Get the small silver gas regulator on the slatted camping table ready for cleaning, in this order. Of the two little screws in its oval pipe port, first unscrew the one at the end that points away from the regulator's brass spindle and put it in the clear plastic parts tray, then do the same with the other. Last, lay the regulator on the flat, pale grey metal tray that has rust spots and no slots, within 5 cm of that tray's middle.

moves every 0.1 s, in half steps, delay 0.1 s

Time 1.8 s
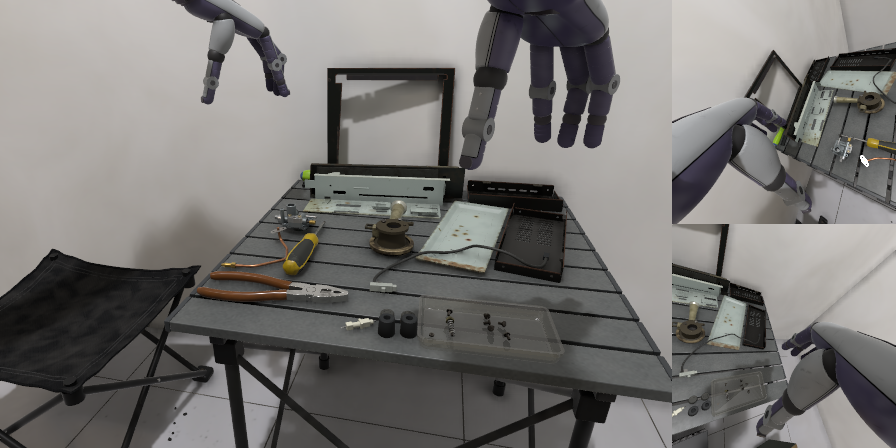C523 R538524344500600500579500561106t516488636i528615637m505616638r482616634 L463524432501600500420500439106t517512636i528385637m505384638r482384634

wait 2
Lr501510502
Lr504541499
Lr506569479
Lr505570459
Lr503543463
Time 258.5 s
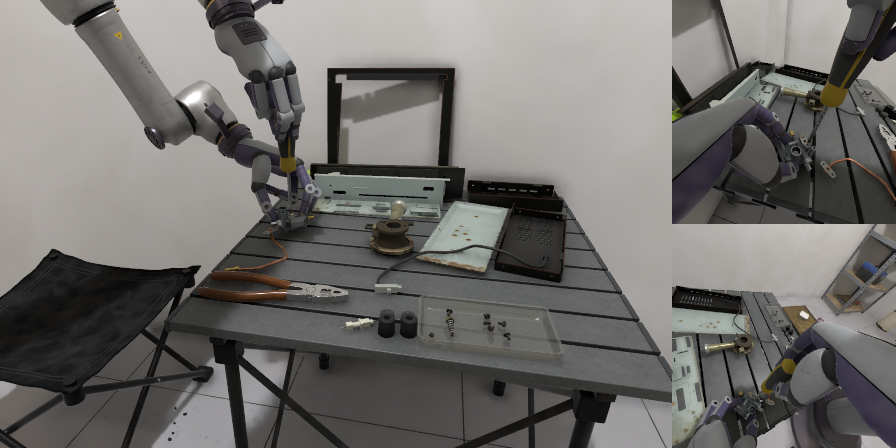C523 R479535410511598515550508414014t513536636i524569638m505563637r489528571 L478574425519579441405500469031t517471636i524427637m506421637r489472570

Lt497480494i501504499m499516494
Lt496481494i501504499m499516494
Lt496480494i501504499m499516494
R500506500500494500500 Li501505499m499517494
R499504499500478497500 Lt497479494i501505499m499517494
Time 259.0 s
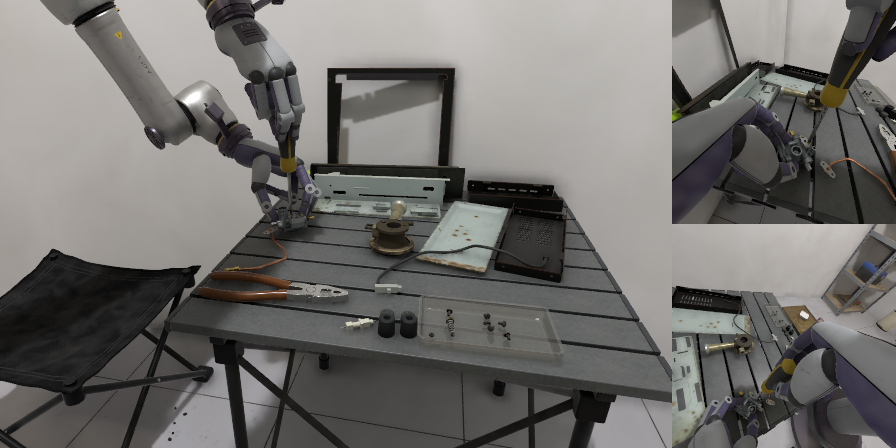C523 R479535411511598515550508414014t513536636i524569638m505563637r489528571 L478574425519579442405500469031t517471636i524426637m506421637r489472570

R501504501499456496500 Li501505499m499517494
R501504501499432493500 Li501505499m499517494
R501504501499414490500 Lt496480494i501505499m499517494
R499504501498404489500 Li501505499m499517494
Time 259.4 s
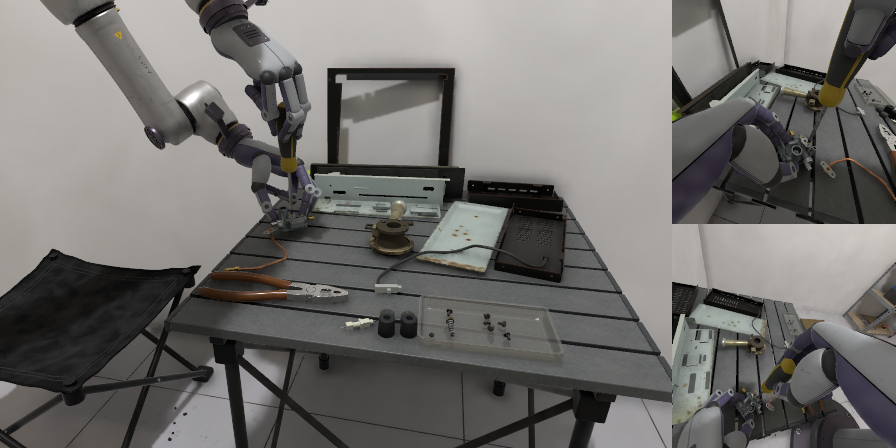C523 R480535411510598519575505434014t514536636i524569638m506563637r489528571 L478574425519579441405500469031t518471636i524426637m505421637r489472570

R497504503496402487500t505524492i499480493 Li501505499m499517494
R499504501498402489500 Li501505499m499517494
R499504501498400489500 Li501505499m499517494
R499504501498400489500 Li501505499m499516494
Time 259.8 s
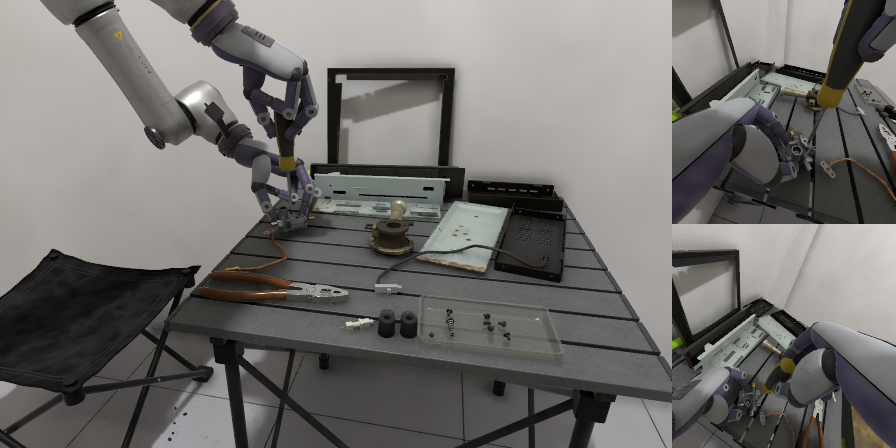C523 R480535412503598522600497501013t514536636i524569638m506563637r489528571 L478574425519579441405500469031t517471636i524426637m505421637r489472570

R499504501498402489500t503522492m500497499 Li501504499m499516494
R499504501498406489500t503521492 Li501504499m499516494
R499504501498408489500 Lt496481495i501504499m499516494
R499504501498416491500t503520493i499480492m500498499 Li501504499m499516494
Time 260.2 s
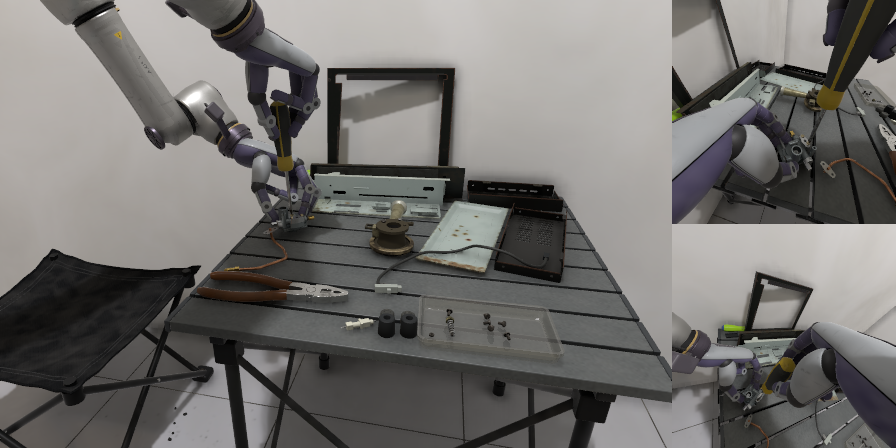C523 R479535412496598519573490568013t515536636i524570639m506563637r489528571 L478574425519579442405500469031t517471636i524426637m505421637r489472570

R500504500499422493500 Lt495480494i501505499m499517494
R500504500499428493500 Li501505499m499517494
R500504500499432493500t503522492i498479492m500496499 Li501504499m499516494
R500504500500438494500t503524492i498478492 Li501504499m499516494
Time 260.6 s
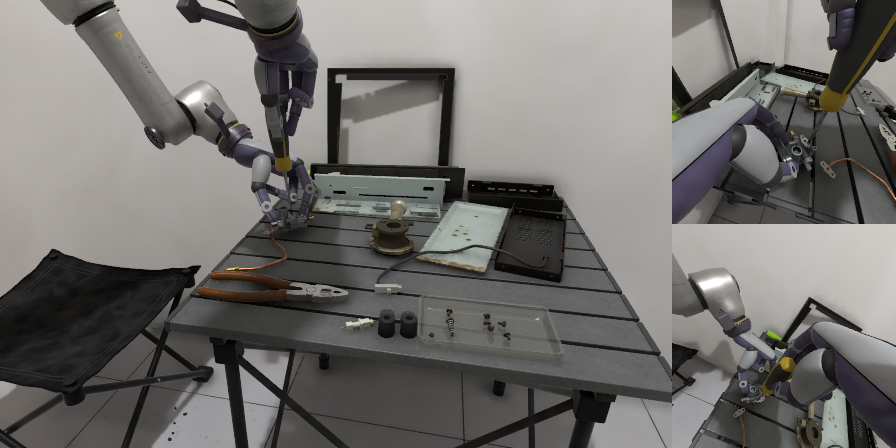C523 R479535412493599513520488597013t515536636i524570638m505563637r489528571 L478574425519579442405500469031t517471636i524427637m505421637r489472570

R497504500500446494500 Li501504499m499516494
R497506497502458496500 Li501504499m499517494
R500506497501476499500t503522492 Li501505499m499517494
Rt502521493i499479493m500497499 Li501505499m499517494
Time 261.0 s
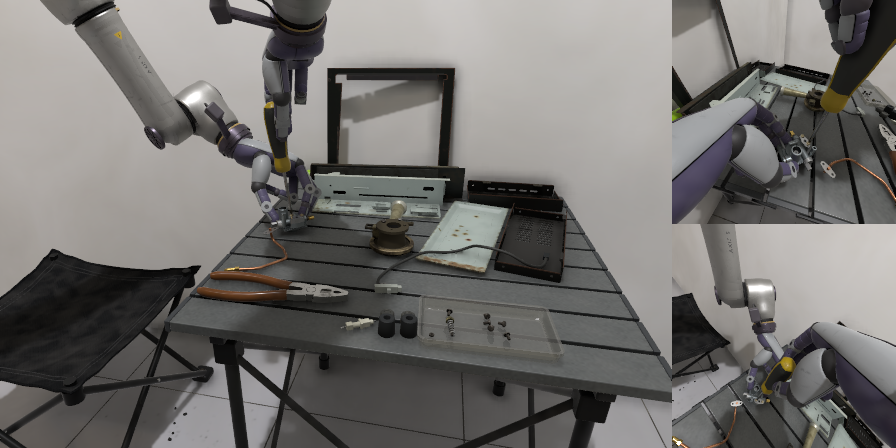C523 R478535412493599509480489597013t515536636i524570639m506563637r489528571 L478574425519579442405500469031t517471636i524426637m505421637r489472570

Rt502520493i499480492m500498499 Li501505499m499517494
Li501505499m499517494
R500502500t502518494i499481493 Li501504499m499517494
R500494500 Li501504499m499517494
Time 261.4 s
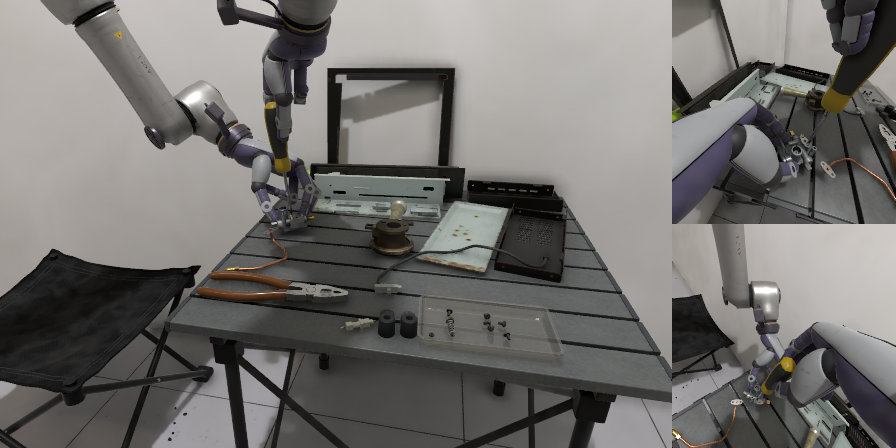C523 R478535412493599510476489597013t514536636i524570638m506563637r489528571 L478574425519579442405500469031t517471636i524427637m505421637r489472570

R501486501500508503500t502520493i499480493m500497499 Li501504499m499517494
R501482504501526504500 Li501504499m499517494
R501484501503542506500 Li501504499m499517494
R500490500503552506500 Li501504499
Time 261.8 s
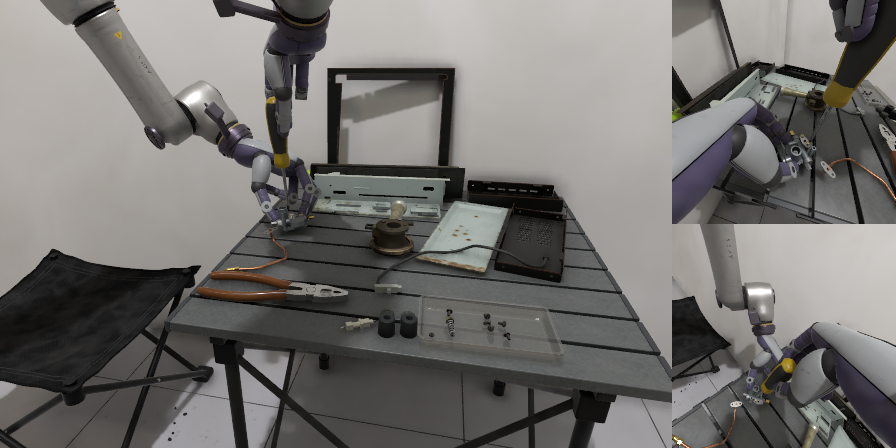C523 R478533412492599510485488598014t513536636i524569638m505564638r489528571 L478574425519579441405500469031t517471636i524427637m506421637r489472570

R500496503500556506500 Li501505499
R499498501500556506500 Li501505499m499517493
R500498503500560506500 Lt496479494i501505499m499517493
R500500500500564506500 Li501505499m499517493
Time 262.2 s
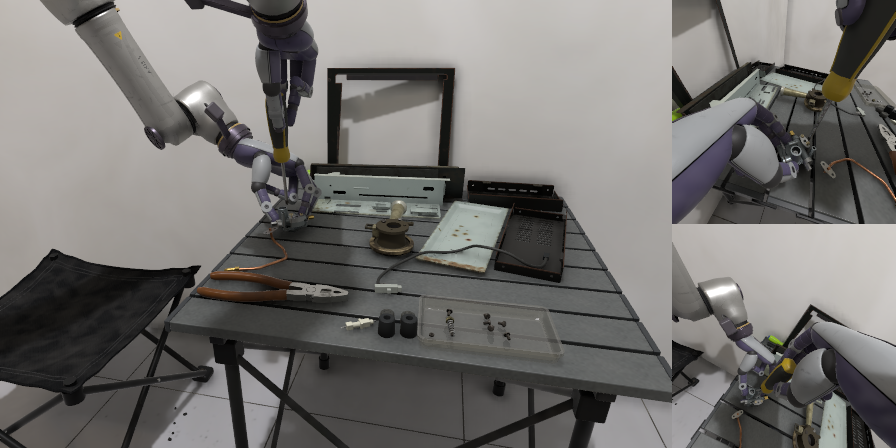C523 R479531412492598515526487596014t513536636i524569638m506564638r489528571 L478574425519579441405500469031t517471636i524427637m505421637r489472570

R500500500501566507500t504519494 Li501505499m499517494
R504500502500574508500 Li501505499m499517494
R501500501500582508500 Li501505499m499517494
R500500497501588510500 Li501505499m499517494
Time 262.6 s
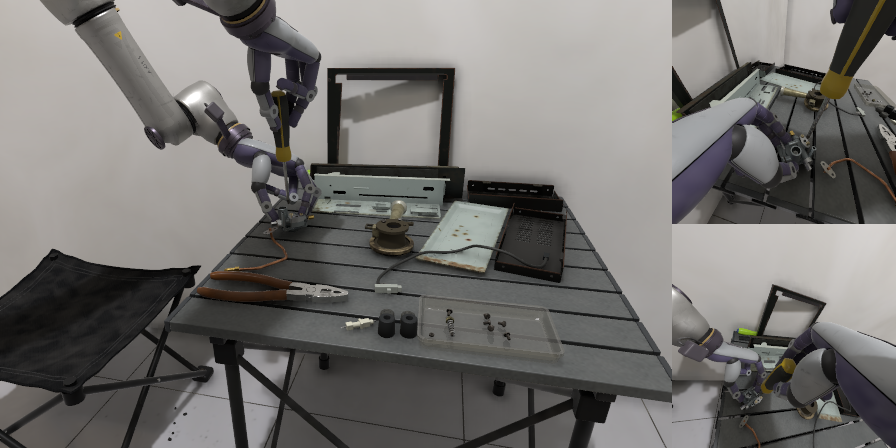C523 R479531412495598520570490570014t513536636i524569638m505564638r489528571 L478574425519579441405500469031t517471636i524427637m506421637r489472570

R500500497501596510500 Lt496480494i501504499
R501500499499602511500 Li501504499
R499502499501606513500 Li501504499
R499502499501606513500t504519494i499482493m500498499 Li501504499
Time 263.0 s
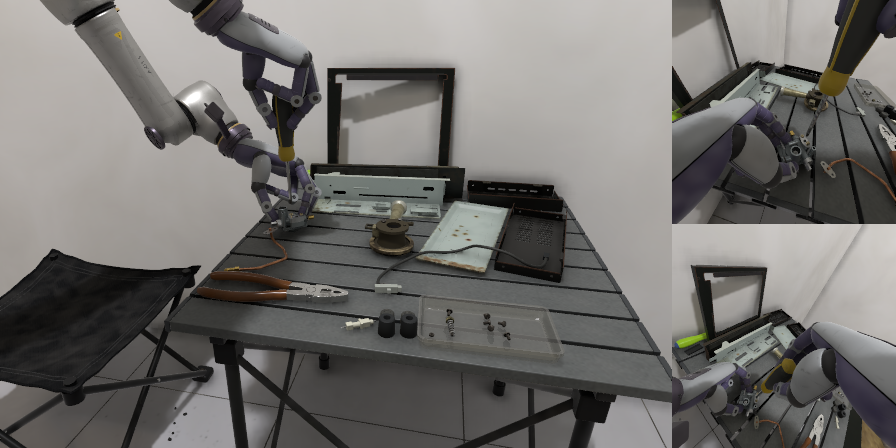C523 R480531412503598522600496507014t513536636i524569638m505563638r489528571 L478574425519579441405500469031t517471636i524427637m505421637r489472570

R499500499501606513500 Li501504499m499517493
R499500496504604513500 Lt496479494i501505499m499517493
R500502497502588511500 Li501505499m499517493
R500502500500564508500 Li501505499m499517493
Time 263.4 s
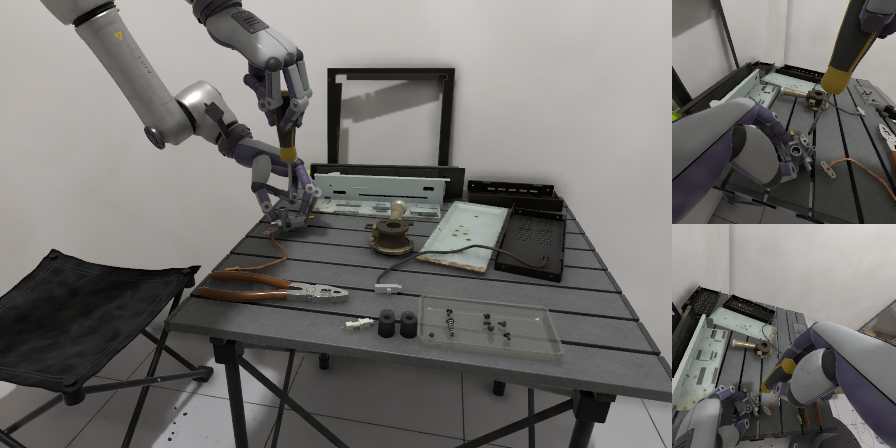C523 R480531411510598519574505433014t514536636i524569638m506563637r489528571 L478574425519579442405500469031t517471636i524427637m506421637r489472570

R499506499501534504500 Li501505499m499517493
R500510500501512501500t504520493i499481493m500497499 Li501505499m499517493
R501512501 Li501505500m499517494
R501510501 Li501505500m499517494
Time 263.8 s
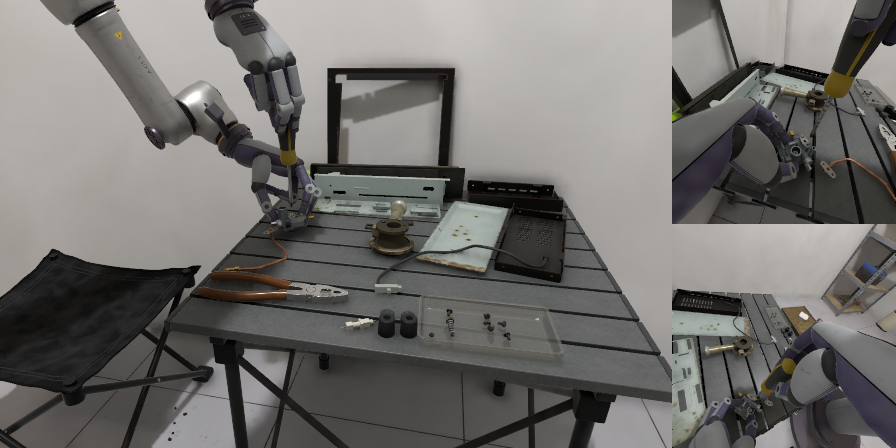C523 R479532410511598516550508414014t514536636i524569638m506563637r489528571 L478574425519579442405500469031t517471636i524427637m505422637r489472570

Li501505499m499517494
R500502500 Lt496480495i501504499m499517494
Lt496482495i501503499m499516494
Lt496483495i501503499m499515494
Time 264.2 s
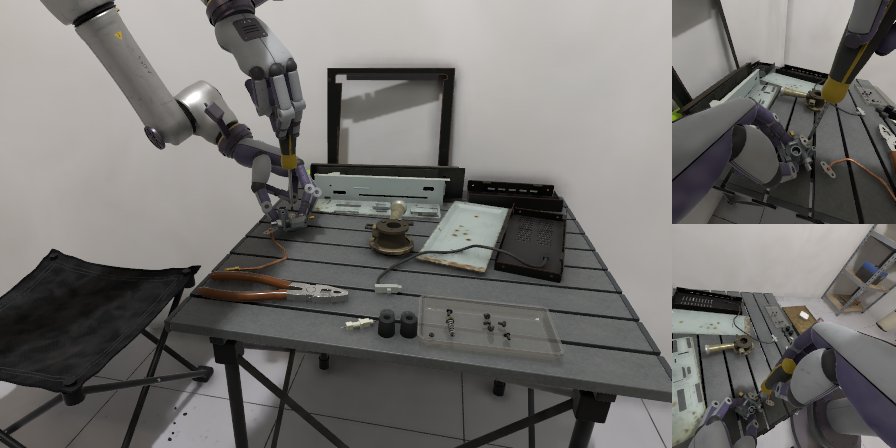C523 R479534410511598516550508414014t514536636i524569638m505563637r489528571 L478574425519579441405500469031t517471636i524427637m506421637r489472570

Lt496484496i501502499m499514495
R497504500 Lt496485496i501502499m499514495
R497506500 Lt496483496i501503500m499515495
R497510500 Lt497481495i501504500m499516495
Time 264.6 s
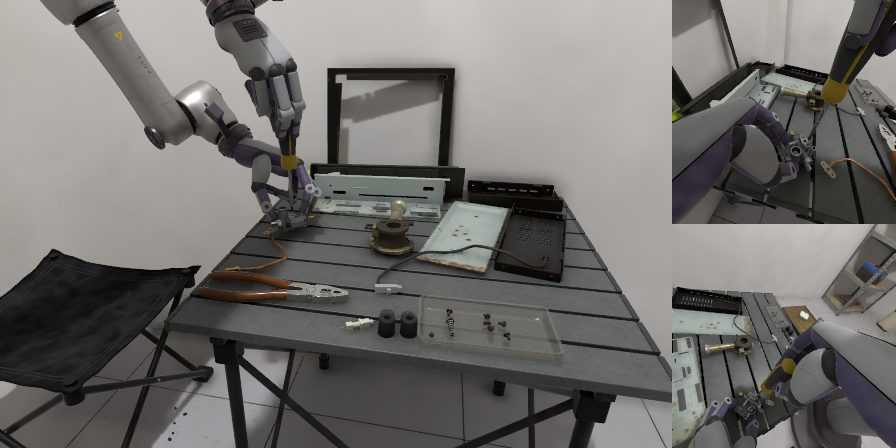C523 R479534410511598516550508414014t514536636i524569638m506563637r489528571 L478574425519579441405500469031t517471636i524427637m505421637r489472570

R500510500 Lt497480494i501504499m499516494
Li501504499m499516494
Lt496482495i501503499m499515494
Lt496483495i501503499
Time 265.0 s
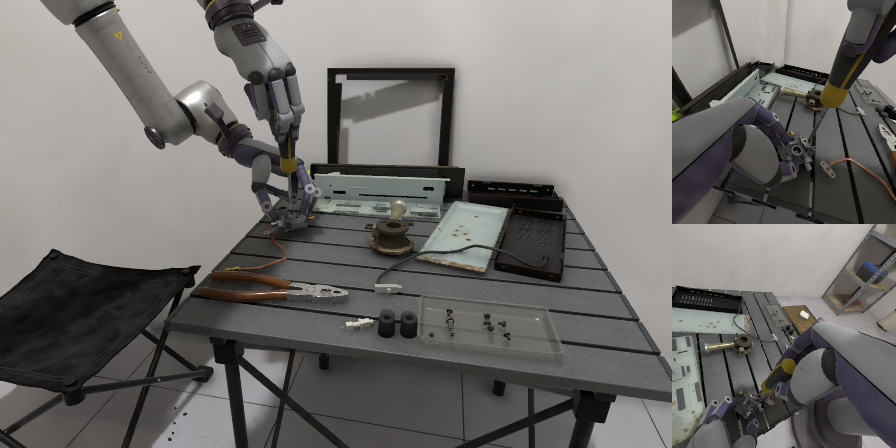C523 R479535410511598516550508414014t514536636i524569638m505563637r489528571 L478574425519579441405500469031t517471636i524426637m505421637r489472570

Li501503499
R500506500500496500500 Li501503499
R501504501499478499500 Lt496481494i501504499m499516494
R500504500499456496500 Lt496479494i501505499m499517494
R500504503498432491500 Lt497478494i501506499
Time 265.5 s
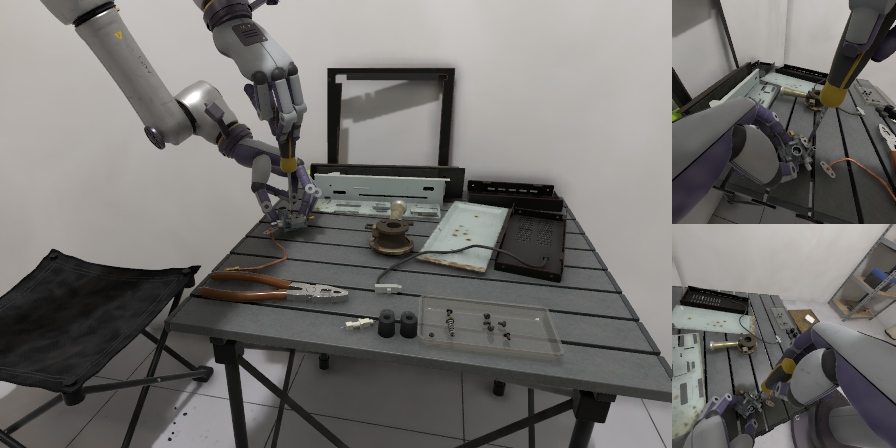C523 R479535411511598517560507420014t514536636i524569638m506563637r489528571 L478574425519579441405500469031t517471636i525426637m505421637r489472570

R501504501498412489500 Lt496478493i501506499
R501504501498402489500 Li501506499
R500504500498398489500 Li501506499m499517494
R499504501498398489500 Lt496479494i501505499m499517494
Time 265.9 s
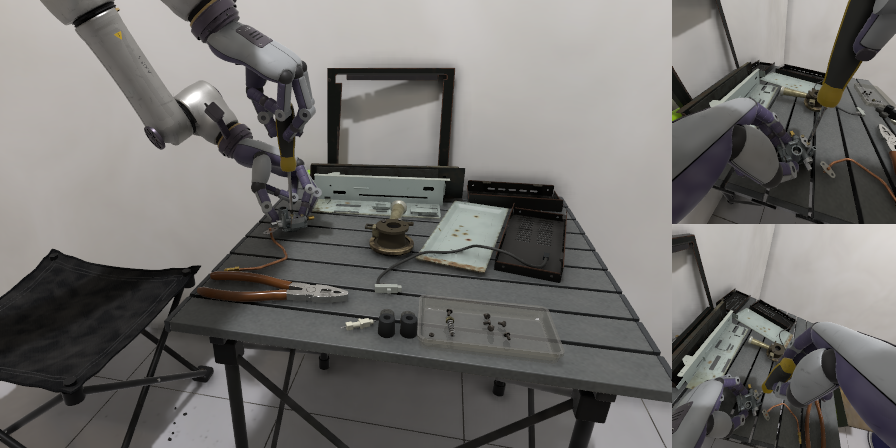C523 R480535411506598521597500474013t514536636i524569638m506563637r489528571 L478574425519579441405500469030t517471636i524427637m506421637r489472570

R499504501498398489500 Lt496480494i501505499m499517494
R499504501498398489500 Li501505499m499517494
R499504501498398489500 Lt495481495i501504499m499516494
R499504501498404489500 Lt495482495i501504499m499516494
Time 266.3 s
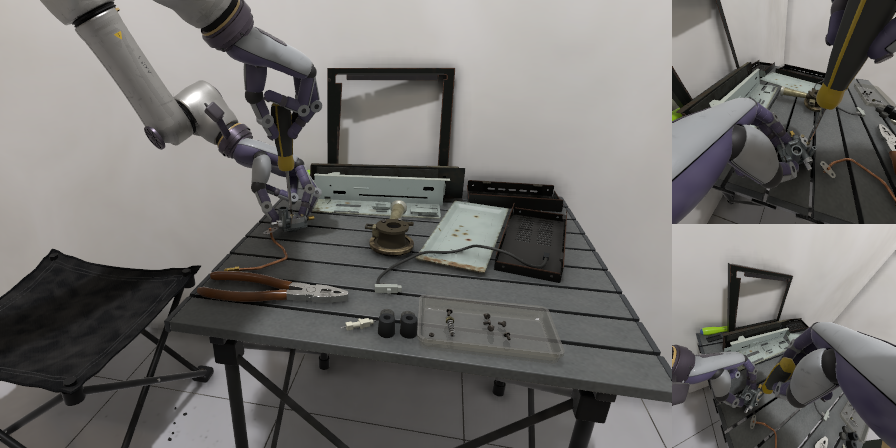C523 R479535412498598521587492549013t514536636i524569638m505562637r489528571 L478574425519579441405500469030t517471636i524426637m506421637r489472570

R497504500498410489500 Li501504499m499516494
R500504500498414491500 Li501504499m499516494
R500504500499422493500 Li501504499m499516494
R500504500499430493500 Li501504499m499516494
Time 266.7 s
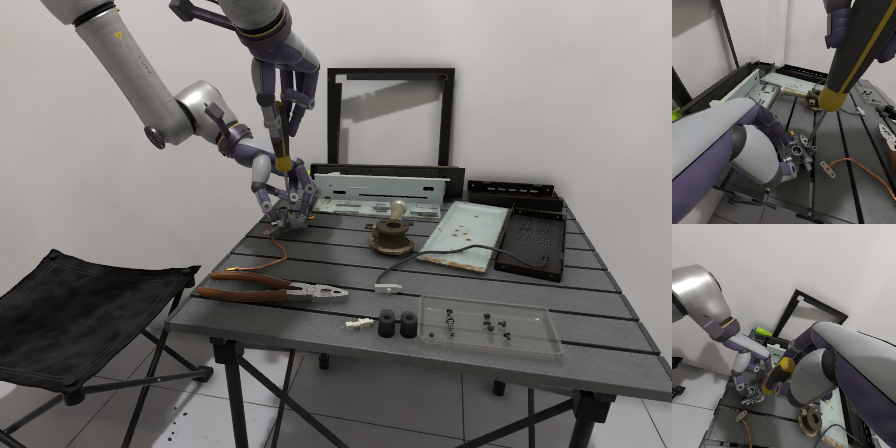C523 R479535412493599515537488592013t514536636i524569638m506562637r489528571 L478574425519579442405500469031t517471636i524427637m505421637r489472570

R497504500499436493500 Li501504499m499516494
R497506497500450494500 Li501504499m499516494
R500506497501474499500 Li501504499m499516494
Lt495481495i501504499m499516494
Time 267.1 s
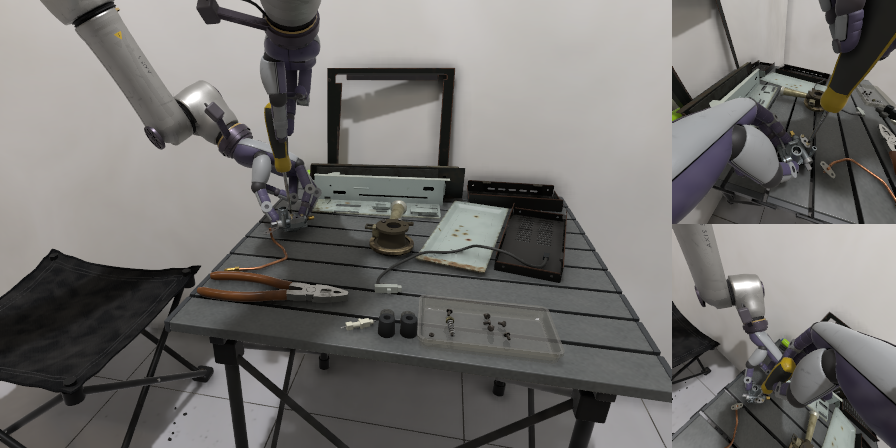C523 R478535412493599511496489599013t514536636i524569638m506563637r489528571 L478574425519579442405500469031t517471636i524427637m506421637r489472570

Li501504499m499516494
Li501504499m499516494
R499504499 Li501504499m499516494
R497504500500498500500t503521493i499480493 Li501504499m499516494
R499502501 Li501504499m499516494
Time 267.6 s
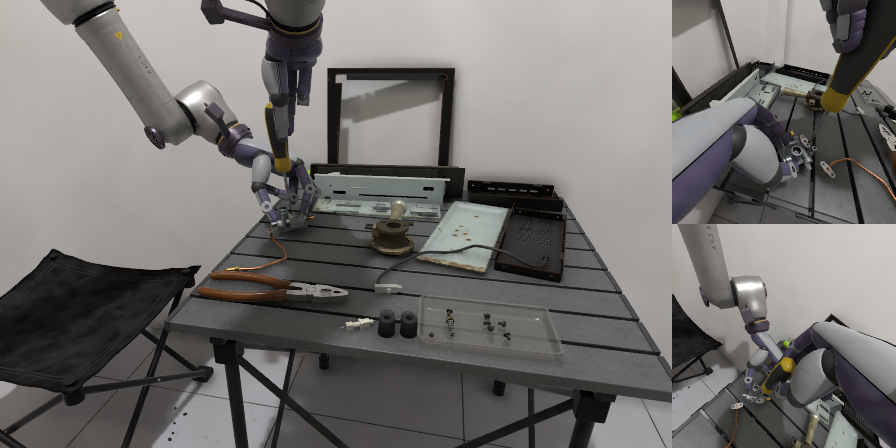C523 R479535412492599511494488599013t514536636i524569638m505563637r489528571 L478574425519579441405500469031t517471636i524427637m505421637r489472570

R500498500 Li501504499m499516494
R500496500 Li501504499m499516494
R500492500 Li501504499m499516494
R500488500t503520493i499481493m500498499 Li501504499m499516494
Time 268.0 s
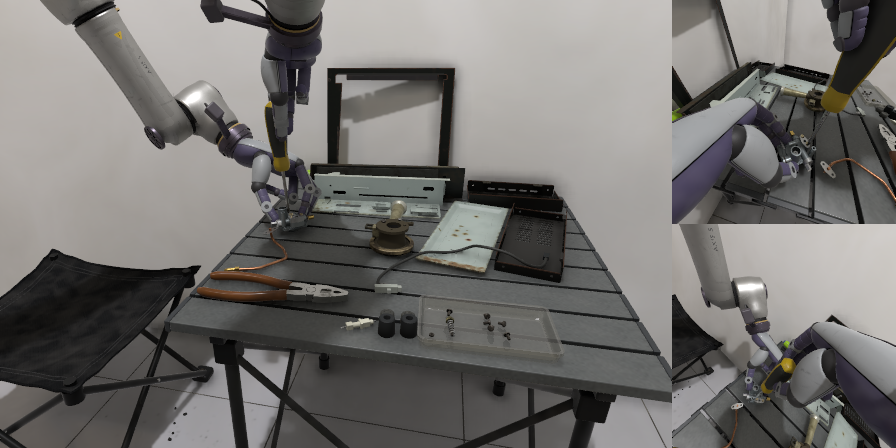C523 R478534412492599511494488599013t514536636i524569638m505563637r489528571 L478574425519579441405500469031t517471636i524427637m505421637r489472570

R500488500 Li501504499m499516494
R500492500 Li501504499m499516494
Li501504499m499516494
Lt496480494i501504499m499516494
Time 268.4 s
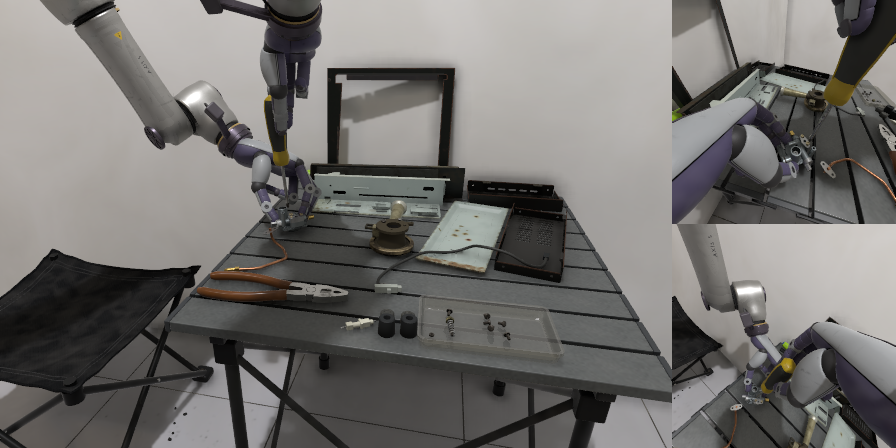C523 R478532412492599511494488599014t514536636i524569638m506563637r489528571 L478574425519579441405500469031t517471636i524427637m505421637r489472570

R501500501 Li501504499m499516494
Li501504499m499517494
R500498500 Lt496479494i501504500m499517494
R500492500 Li501505500m499517494
R501486499 Li501505499m499517494
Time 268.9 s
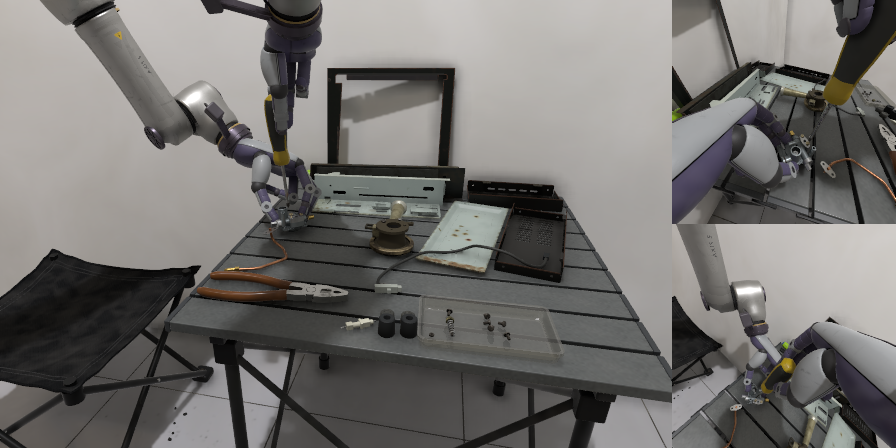C523 R478532412492599511494488599014t514536636i524569638m505563637r489528571 L478574425519579441405500469031t517471636i524427637m505421637r489472570

R506484497500498500500 Lt496480494i501504499m499516494
R514488495500494503500 Lt496482495i501503499m499516494
R522494491500490503500 Lt496483495i501503499m499515494
R527502488500486503500 Li501503499
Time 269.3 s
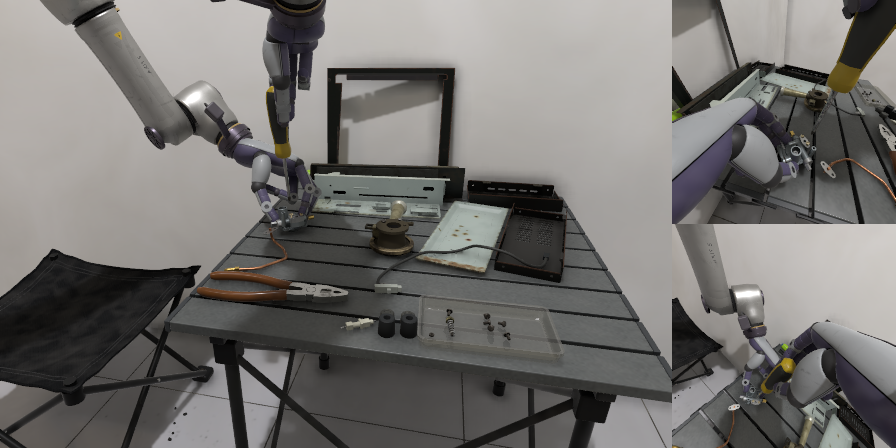C523 R480529411491599511492488599014t514536636i524569638m506563637r489528571 L478574425519579441405500469031t517471636i524427637m505421637r489472570

R535508487500482503500 Li501503499m499515494
R535512485500482500500 Lt496481494i501504499m499516494
R536512483500480500500 Lt497478494i501505499m499517494
R533514483501478499500 Lt497477493i501505499
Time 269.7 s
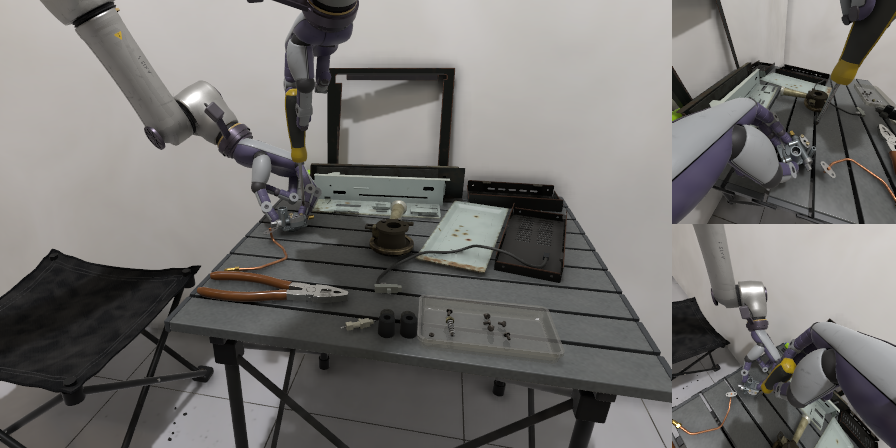C523 R486530408489599509479489597014t514536636i524569638m506563637r489528571 L478574425519579441405500469031t517471636i524427637m505421637r489472570

R525516480506478495500 Li501506499m499518493
R515518484510476491500 Li501505499m499518493
R508520488515472487500 Li501505499m499518493
R501522489518472484500 Lt497478494i501505499m499517494
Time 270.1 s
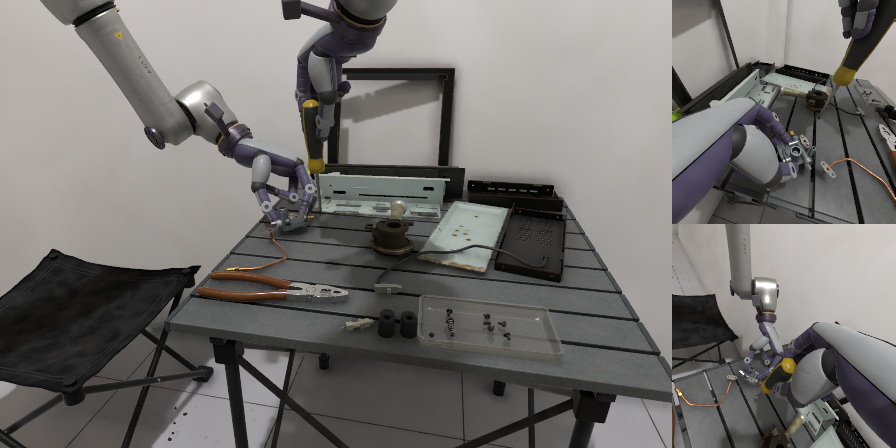C523 R492534404492599511462487592014t514536636i524569638m506563637r489528571 L478574425519579441405500469031t517471636i524427637m505422637r489472570

R498524489519472482500 Li501505499m499517494
R499524490519472482500 Li501505499m499517494
R499524490518472484500 Lt497479494i501505499m499517494
R498524489518472484500 Lt497480494i501504499m499517494
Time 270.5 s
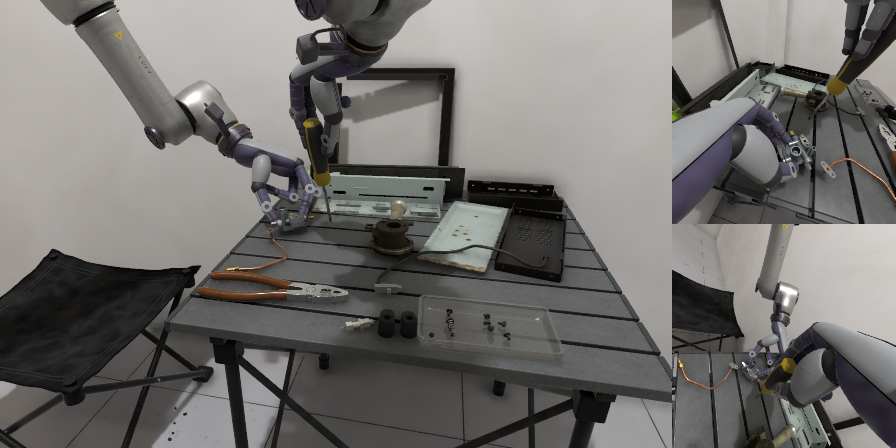C523 R492539403501597524442481579014t514536636i524569638m505563637r489528571 L478574425519579441405500469031t517471636i524427637m505421637r489472570

R498524489518472481500 Li501504499m499516494
R498524489518472481500 Lt496481494i501504499m499516494
R501524489518472484500 Li501504499m499516494
R502522490518472484500 Li501504499m499516494
